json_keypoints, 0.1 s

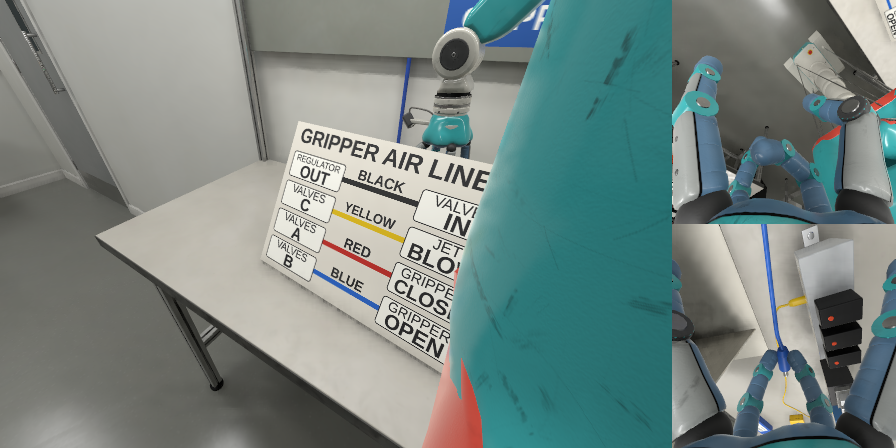R 212 -598 169, -9 3 -100, -88 -47 7, 95, tips 0 -95 109, 95 0 109, 0 13 124, -17 0 128. L 412 47 606, 0 0 -100, 0 -100 0, 50, tips 0 32 123, 73 0 123, 0 -32 123, 17 0 79. Base. Head -57 35. Camera 121 -74 412, 44 -69 -58, -84 -54 0
{"right": {"points": [223.1, -601.3, 288.1, 262.7, -570.9, 164.8, 161.7, -624.5, 172.4], "thumb": [0.0, -94.7, 108.7], "index": [95.0, 0.0, 109.1], "middle": [0.0, 13.4, 123.6], "ring": [-16.9, 0.0, 127.5]}, "left": {"points": [411.7, 46.6, 725.6, 411.6, 11.7, 605.6, 411.8, 81.6, 605.6], "thumb": [0.0, 31.6, 123.1], "index": [72.8, 0.0, 123.1], "middle": [0.0, -31.6, 123.3], "ring": [17.1, 0.0, 79.4]}, "base": [0.0, 0.0, 0.000], "head": [-0.999, 0.618]}

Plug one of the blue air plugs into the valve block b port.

{"right": {"points": [225.0, -601.2, 287.8, 262.9, -571.6, 164.5, 164.6, -623.7, 172.2], "thumb": [0.0, -95.5, 108.1], "index": [95.0, 0.0, 109.7], "middle": [0.0, 10.2, 122.4], "ring": [-10.2, 0.0, 125.2]}, "left": {"points": [414.0, 46.8, 725.1, 413.7, 12.1, 605.1, 413.8, 81.5, 605.1], "thumb": [0.0, 31.8, 123.0], "middle": [0.0, -31.3, 123.3], "ring": [17.0, 0.0, 79.4]}, "base": [-37.1, 0.0, 0.000]}
